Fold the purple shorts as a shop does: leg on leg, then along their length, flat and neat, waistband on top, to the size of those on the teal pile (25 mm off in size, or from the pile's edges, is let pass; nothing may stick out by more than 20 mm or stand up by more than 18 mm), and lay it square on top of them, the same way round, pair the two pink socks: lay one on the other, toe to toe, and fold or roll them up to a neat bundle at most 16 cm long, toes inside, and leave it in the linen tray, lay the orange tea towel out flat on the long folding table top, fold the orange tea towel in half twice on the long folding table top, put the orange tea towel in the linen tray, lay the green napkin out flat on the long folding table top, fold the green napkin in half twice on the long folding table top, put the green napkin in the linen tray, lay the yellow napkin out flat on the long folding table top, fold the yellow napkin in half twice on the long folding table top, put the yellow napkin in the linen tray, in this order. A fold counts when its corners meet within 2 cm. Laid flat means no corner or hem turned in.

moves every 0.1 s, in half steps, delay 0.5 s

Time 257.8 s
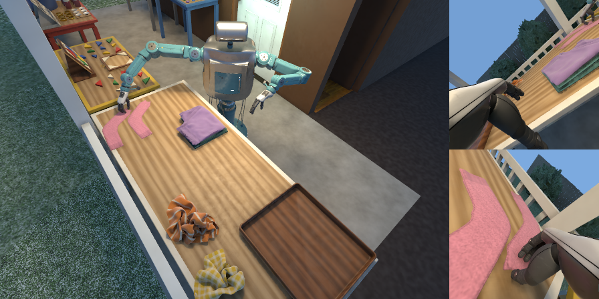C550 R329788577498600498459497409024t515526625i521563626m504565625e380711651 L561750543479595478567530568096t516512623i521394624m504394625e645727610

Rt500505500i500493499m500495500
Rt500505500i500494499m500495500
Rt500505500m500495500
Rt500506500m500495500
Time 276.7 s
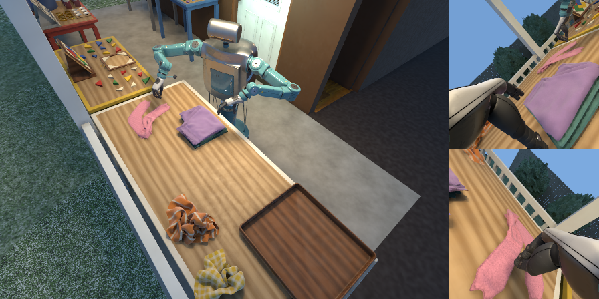C550 R392766589497600496442495419000t513544623i521545624m505549625e384733679 L509750534472595489589530533096t516512623i521394624m504394625e612727558

R527500455500488500500t504511496i499496498m500496498e504506455 B500502475
R527500455500490500500 B500502475
R525498456499490502500 B500501475
R525502456500490500500t504510497i500498499 B501501475
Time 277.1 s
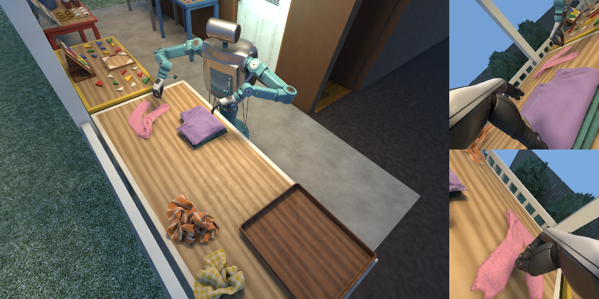C550 R392766589497600496441495419000t513544623i521545624m504550625e386736679 L499750535471595492592530526096t516512623i521394624m504394625e605727551

R525500456500490500500 B501502475
R525500456500490500500t504508497i500499499m500497498 B500502475
R525500456500490500500t503505498i500501500m500498499 B500502476
R524500458500490500500 B500502476
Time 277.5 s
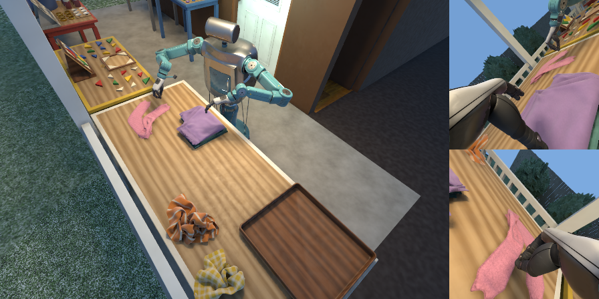C550 R392766589497600496442495419000t512545623i520544623m504549625e389738679 L490750536470595494593530519096t516512623i521394624m504394625e596727545

R524500458499490502500t504507498i500499500 B500502476
R524500458497490500500t504508497i500499499m501497499 B500501477
R526500459498490499500 B501501477
R523500460500490500500t503505498i499499499m501498499 B501502477
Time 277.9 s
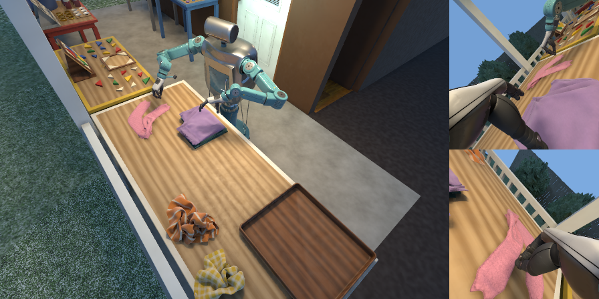C550 R392766589497600496441495419000t512545623i521544623m504549625e391740679 L481750538470595496595530512096t516512623i521394624m504394625e588727539

R523500460500490500500t504515493i498492496m500494496 B500502478
R525498461500490500500t504515494e504494465 B500502479
R522498464500492500500 B500501479
R521500463500492500500m501494497 B501501479
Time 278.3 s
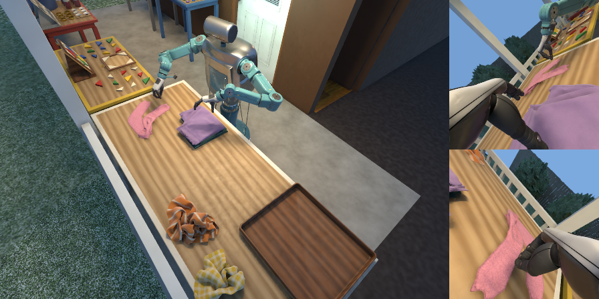C550 R392766589497600496442494419000t513546623i521545624m504550625e394741680 L473750541470595498595530505096t516512623i521394624m504394625e579727534

R521500463500492500500 B501501480
R521500466500492500500 B500502480
R520500467500492500500 B500502481
R518500469497492500500 B500501482
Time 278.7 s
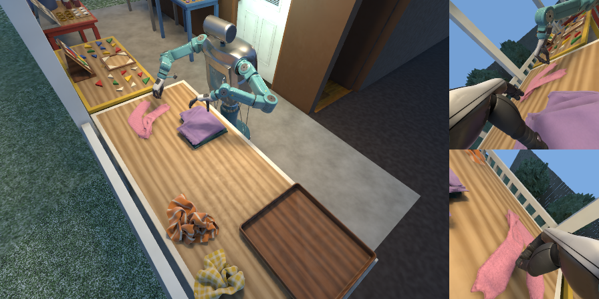C550 R392766588497600496442495419000t511547622i519546623m503550625e397740680 L465750544470595500595530499096t516512623i521394624m504394625e571727530

R518500466497492500500 B500501482
R517502470500492500500 B500501483
R517500470500492500500 B500501484
R516500472500494500500 B500501484
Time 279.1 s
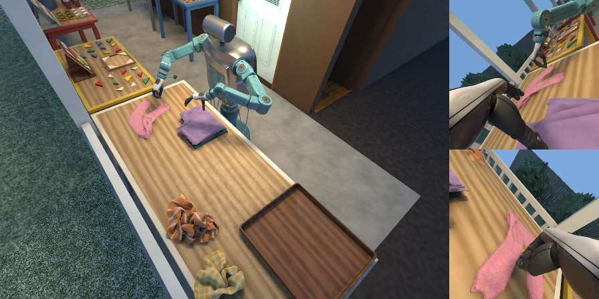C550 R392766588497600496441495419000t511547622i518546623m503550625e400740680 L458750547470595502595530493096t516512623i521394624m504394625e563727527

R515500474500494500500 B500501485
R514500475500494500500 B501501486
R514500475500494500500 B501501487
R512500477500494500500 B500501487
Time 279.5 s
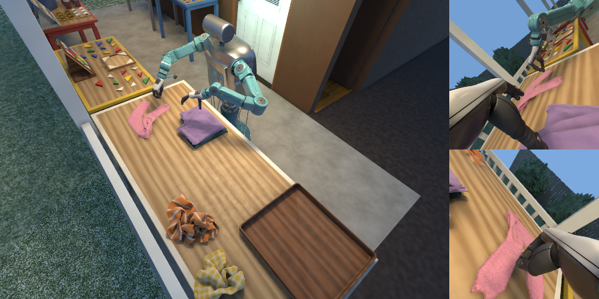C550 R392766588497600496442495419000t511547622i518546623m503550625e402740680 L453750551470595504595530488096t516512623i521394624m504394625e556727524

R513500480 B500501488
R513498482500496500500 B500501489
R510500483500496500500 B500501490
R508500483500496500500 B500501491
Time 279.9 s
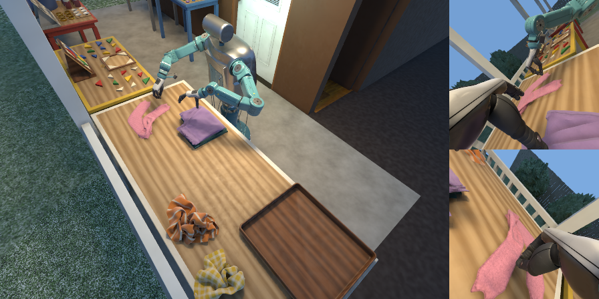C550 R392766588497600496442495419000t511547622i518546623m503550625e404740680 L448750554470595505594530484096t516512623i521394624m504394625e551727523

R508500486499496502500 B500500492
R507500488 B500500493
R506500489500498500500 B500501493
R506500489500498500500 B500501494
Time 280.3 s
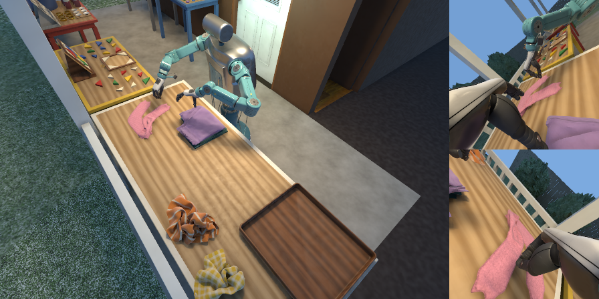C550 R392766588497600496442495419000t511547622i518546623m503550625e406740680 L444750556470595506593530480096t516512623i521394624m504394625e546727521

R506500489500496500500 B500500495
R505500494 B500500497
R502500497e498492499 B500500497
R502500497
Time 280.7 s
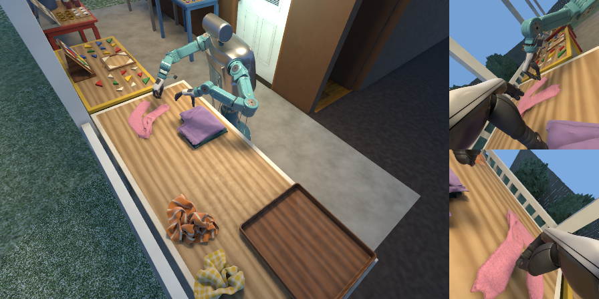C550 R392766588496600496442494419000t511547622i518546623m503550625e408739681 L442750558471595507593530478096t516512623i521394624m504394625e543727521

hold
hold
R500500500
hold
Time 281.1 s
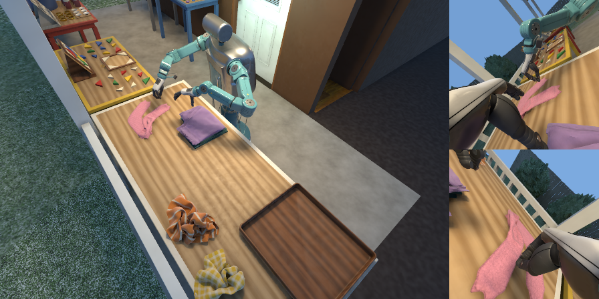C550 R392766588497600496442495419000t511547622i518546623m503550625e408739681 L441750559471595507592530477096t516512623i521394624m504394625e541727520

hold
hold
hold
hold
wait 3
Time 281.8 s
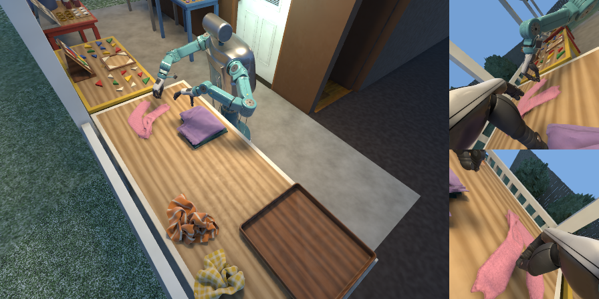C550 R392766588496600496442495419000t511547622i518546623m503550625e408738681 L440750559471595507592530477096t516512623i521394624m504394625e541727520

R502506501t506513494m501494497 L492504491500494500500t499497501i500502501m500502500
R504514501501502498500t505503498i502501500m500502499 L482506481500486497500t499492501i500508501m500508500
R508522503504502498500t504483502i501517503m499518502 L473510470501480496500t500489501i500511501m500512500
R509526502505502496500t504470503i501529502m500525501 L466512462499476494500t500489500i500512500m500512500
R508528503t504470503i501530502m501523500 L463514459499472494500t500488500i500511500m500512500
R505530504502502497500t501481501i501519500m502514499 L462512461499472494500t500488500i500511500m500512500
R505530504502502497500m501506499 L465512461499474494500t500487500i500512500m500512500
R506530502 L465512461500478497500t500496500i500501500m500501500
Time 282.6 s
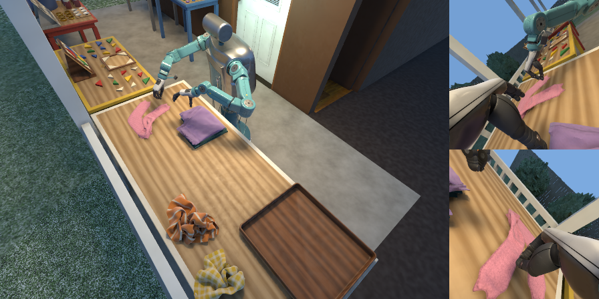C550 R393769589497600497441496419000t511545622i520549624m503556625e408739681 L437751555472596505595529485087t515505624i521403626m504402625e538729520

R507530500 L466514459500480497500t501486499i500507499m500504499
R506532502t500499499 L465516461501482496500t500498500i500504500m500505500
R503532502 L465514461501482496500t500498500m500505500
R503530502 L465512461500484497500t500494500i500505500m500502500
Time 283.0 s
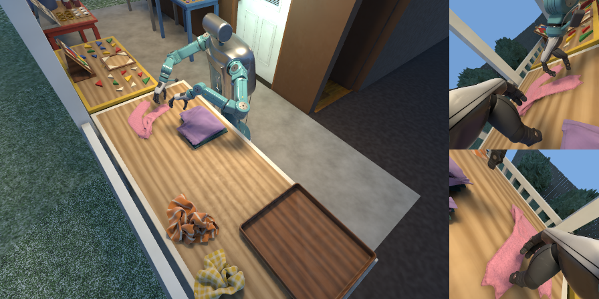C550 R394775589500600499440499420048t515516625i521579626m504579625e409742681 L430754547476597500597524503058t515490624i521417626m504417625e530734521

R503524502 L471512468498486496500t499500500i500501500m500501500
R502516501 L481510478500490497500t500501500i500499500
R500508500
Lt500502500
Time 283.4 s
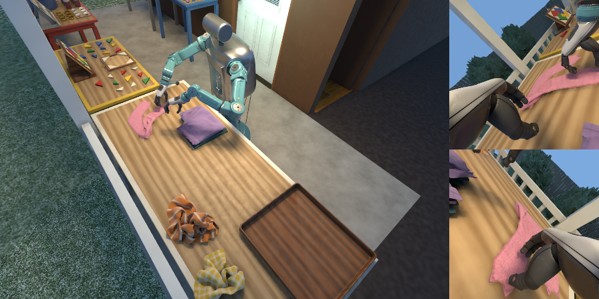C550 R396781590500600500440500420050t515514624i521579626m504579625e411746682 L422757538479598498596521516046t515483624i521423625m504422625e522737522

L500500500
hold
hold
R500504500
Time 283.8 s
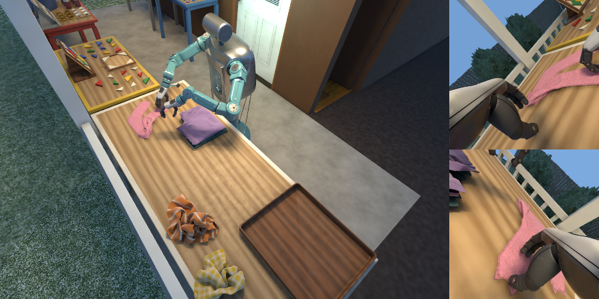C550 R396785590500600500440500420051t515514624i521579626m504579625e411748682 L418759533481598496595519524045t515483624i521423625m504423625e518738523

R501508498
R501512498
R500512497
R498512496
R498512496502502501500
R500512497
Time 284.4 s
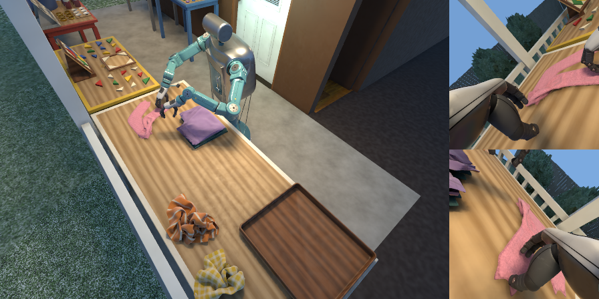C550 R396786590500600500440500420051t515514624i521579626m504579625e412748682 L418759533481598496595520523046t515484624i521423625m504423625e518738523

R500500500500500500500
Rm500501501
hold
Ri501501499
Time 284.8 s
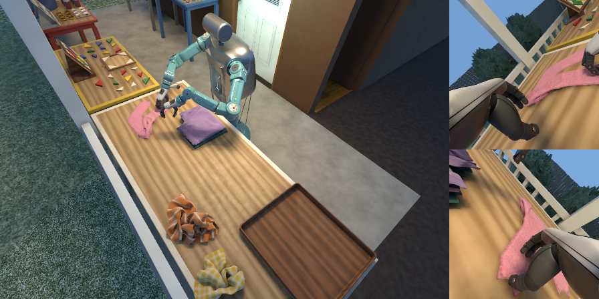C550 R396788589500600500440500420050t515514624i521579626m504579625e412749682 L418759533481598496595520523046t515484624i521423625m504423625e518738523

hold
hold
hold
R500502500501500498500
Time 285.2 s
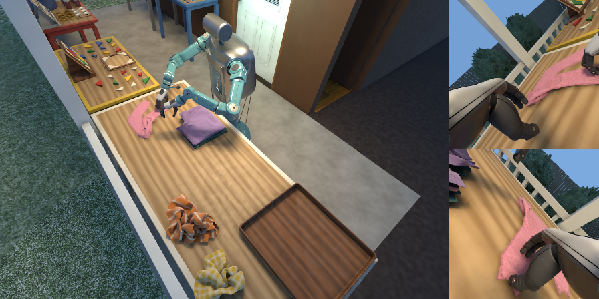C550 R396788589499600500440499420051t515514624i521579626m504579625e412749682 L418759533481598496595520523046t515484624i521423625m504423625e518738523

R499504502
Ri499500501
hold
R502506501
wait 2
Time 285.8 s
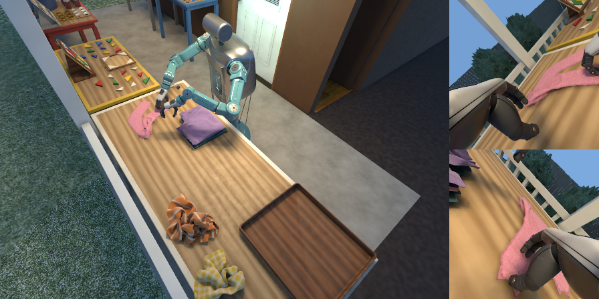C550 R396788589500600500440500420051t515514624i522580625m504579625e412749681 L418759533481598496595520523046t515484624i521423625m504423625e518738523

Rt500503501i500496500m500497500
Rt500505501i500495500m500495500
Rt500505500i500495500m500495500
Rt500505500i500494500m500495500
R499508502t500505500i500494500m500495500
Rt500504500i500494500m500495500
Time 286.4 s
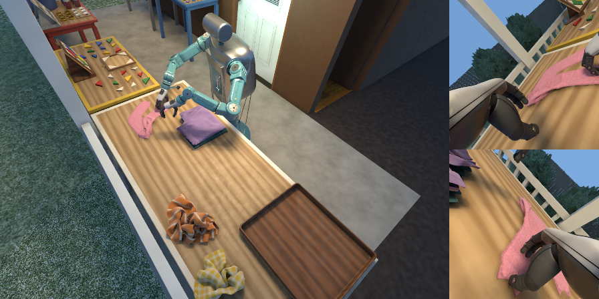C550 R396788589500600500440499420051t515514624i521580626m504579625e412749682 L418759533481598496595520523046t515484624i521423625m504423625e518738523

Rt500505500i500493500m500495500
Rt500505499i500493499m500495500
Rt500505499i500493499m500495500
Rt500504500i500494500m500495500
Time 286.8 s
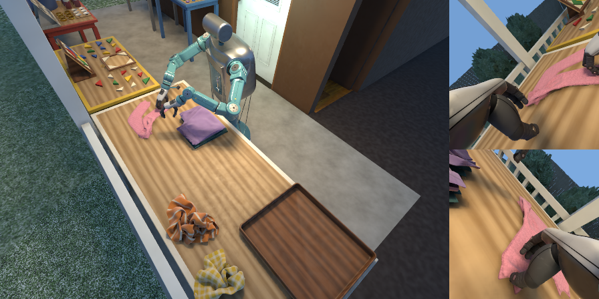C550 R396788589500600499440499420039t515520625i521574626m504574625e412749682 L418759533481598496595520523046t515484624i521423625m504423625e518738523

Rm500496500
Rt500503500i500495500m500496500
Rt500504500i500494500m500496500
Rt500505500i500494500m500496500
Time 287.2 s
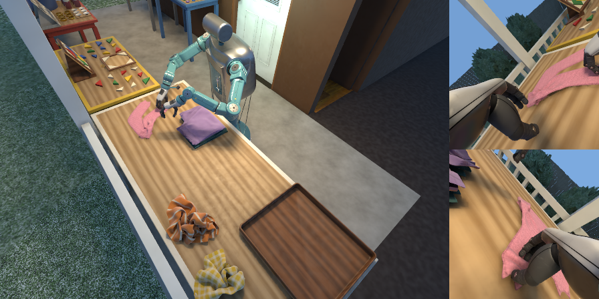C550 R396788589500600499440499420027t515525624i521567625m504567625e412749682 L418759533481598496595520523046t515484624i521423625m504423625e518738523

Ri500494499m500496500
R502498504t500504500i500493499m500496500
R507488510t500505500i500494500m500496500
R514476518t500505500m500496500
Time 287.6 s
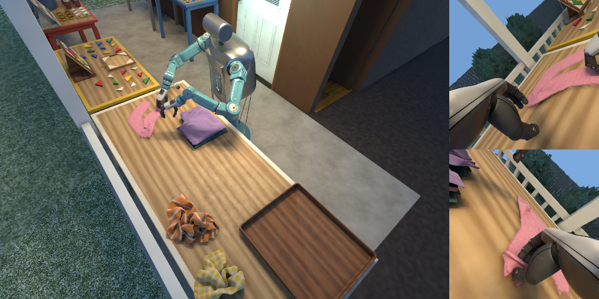C550 R396788589500600499440499420018t515529624i521562626m504562625e412749682 L418759533481598496595520523046t515484624i521423625m504423625e518738523

R520468527t500505500i500494499m500495500
R523466532t500505499i500493498m500495500
R528470536499500502500t500507499m500495500
R531476538498502503500t500503499i500498499m500495500
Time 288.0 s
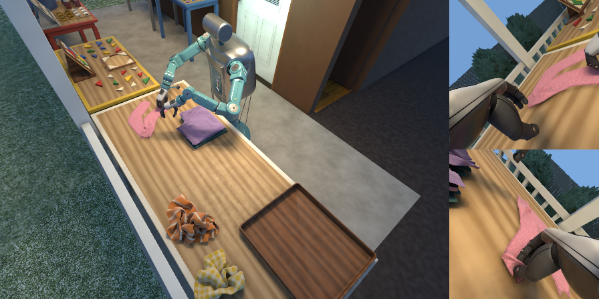C550 R396788590500600500440500420007t515534624i521555625m504557625e412749682 L418759533481598496595520523046t515484624i521423625m504423625e518738523

R531482541496502502500t500506498i500496499m500498499
R530484543496502502500t501519493i499488495m500495496
R532488547498502503500t503530487i497480491m501491494
R535490549498502503500t504535483i497477488m501489494
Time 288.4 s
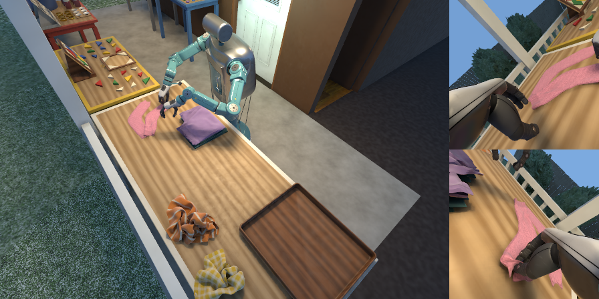C550 R400781595500600500440500420001t516536625i521552626m504552626e410748688 L418759533481598496595520523046t515484624i521423625m504423625e518738523

R539492552496502502500i496478489e499504544
R538494549496502502500
R533498540498500503500
R522500527499500502500
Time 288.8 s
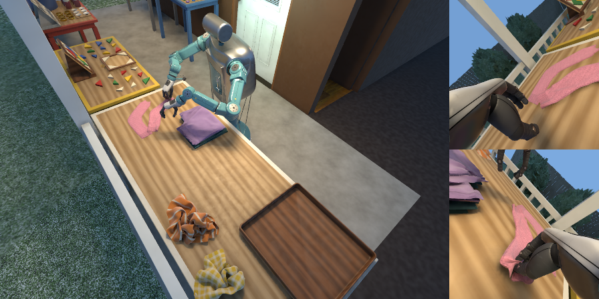C550 R407777604497600496439495421000t515537625i522551626m504550625e410750696 L418759533481598496595520523046t515484624i521423625m504423625e518738523

hold
R502500504m503491495
hold
hold
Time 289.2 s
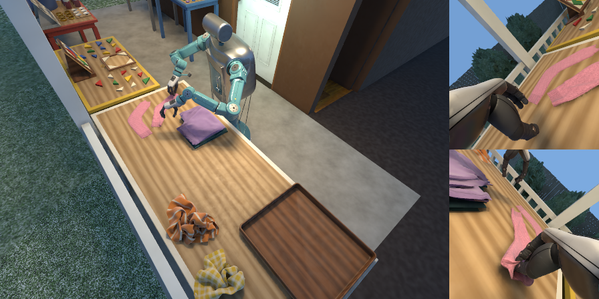C550 R415776614495600493438491422000t515538625i521551626m502549625e410751704 L418759533481598496595520523046t515484624i521423625m504423625e518738523

hold
hold
hold
hold
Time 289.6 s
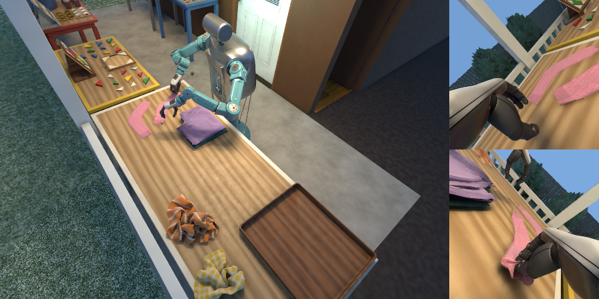C550 R417776617494600493438491422000t515538625i521551626m505549625e411752705 L418759533481598496595520523046t515484624i521423625m504423625e518738523

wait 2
R503512502504504498500
R507526508505508496500
R510536510506510495500
R509536512506510495500
R510534513506510495500
R512530511505508494500
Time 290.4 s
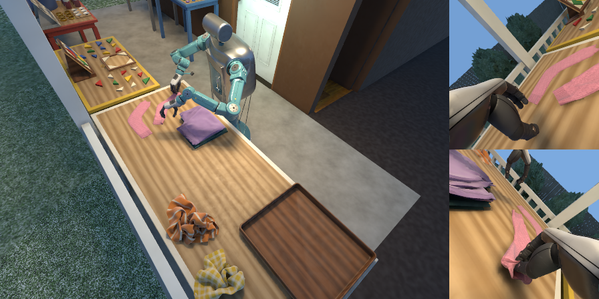C550 R417776617495600494437492423000t515538625i522551626m507550625e411752705 L418759533481598496595520523046t515484624i521423625m504423625e518738523

R507520508504506495500
hold
hold
hold
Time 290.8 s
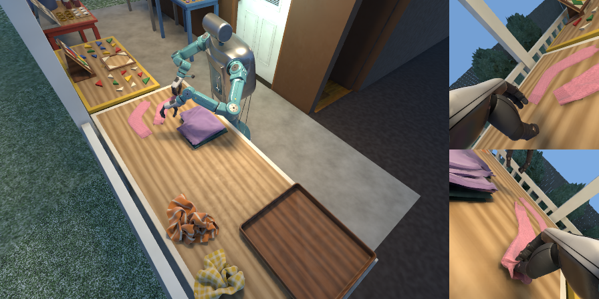C550 R419784619498600499431498427000t515538625i522550626m507550625e413755705 L418759533481598496595520523046t515484624i521423625m504423625e518738523

Rt503529486i497482491m498492495
Rt501509495i499501499m498506499
Rt500485500i500521501m498523501
Rt500475501i500528501m499527501
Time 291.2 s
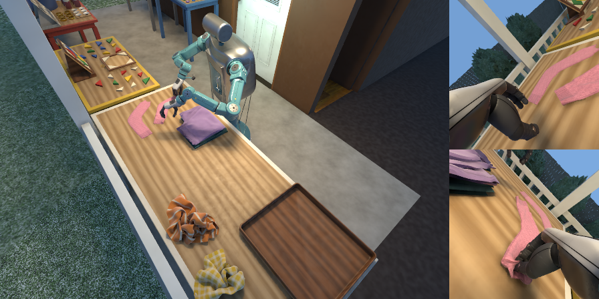C550 R420786620500600500429500429000t515538625i522550626m507550625e414757705 L418759533481598496595520523046t515484624i521423625m504423625e518738523

Rt500473501i499522499m499522500
Rt500486500i499512498
Ri499504499
Rt500501500m500501500
Rt500501500
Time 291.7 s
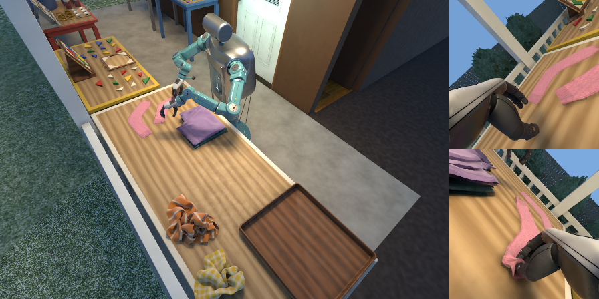C550 R420786620500600500429500429026t515527624i522568627m504569626e414757705 L418759533481598496595520523046t515484624i521423625m504423625e518738523

hold
hold
hold
hold
hold
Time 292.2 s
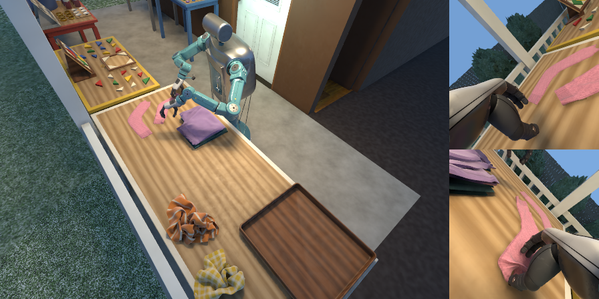C550 R420786620500600500429500429051t515514624i521580625m504580625e414757705 L418759533481598496595520523046t515484624i521423625m504423625e518738523

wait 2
R498476499499498502500 L488502493500502500500
R497452500498494503500 L475504486500506500500
R492440497496492505500e480468497 L460508483500508500500
R484444495495488504500 L452510481498510499500
R464454488495482504500 L449512484498512499500
R443468482495478504500 L451514488500514497500
R422478474496478502500 L453516492500516497500
R409484471496478502500 L454518495500516497500
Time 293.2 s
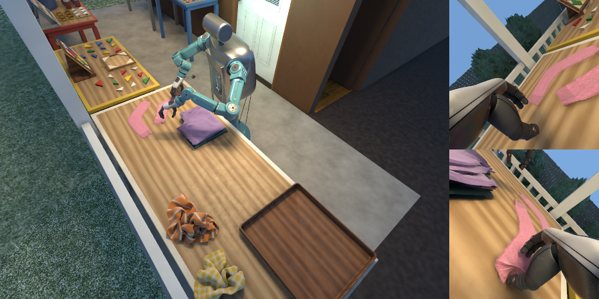C550 R419780620499600499431498427051t515514624i521580625m504580625e411753704 L415760531481598497596519521046t515484624i521423625m504423625e514739524

R400488470495476504500 L454520495500514497500
R397490470495476504500 L455520493500512497500
R404498468496480502500 L455522493500512497500
R414504465499482502500 L453526492500510497500
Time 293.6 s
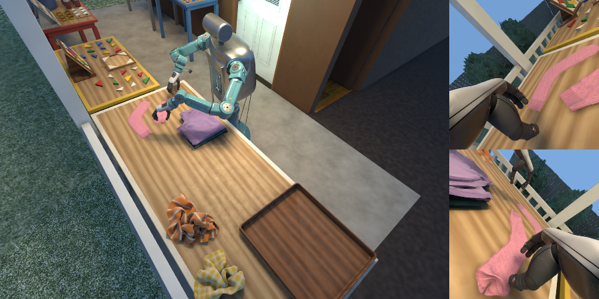C550 R411771617496600495442494419051t515514624i521580625m504580625e408747707 L404763528483598498598518512046t515484624i521423625m504423625e505739527

R420514467502484501500 L454530491501508498500
R420522467503484500500 L457532490500506497500
R422532467503486500500 L457534490500506497500
R428538469503486500500 L457534490498506499500
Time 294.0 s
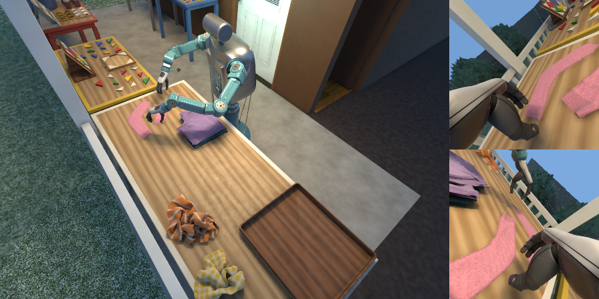C550 R390769611496600492456491411051t515514624i521580625m504580625e406742705 L395767527485599500599515502046t515484624i521423625m504423625e494738532

R442536474503490500500 L465530493498504499500
R460528480503492500500 L475520496
R480514490 L487510498500502500500
hold
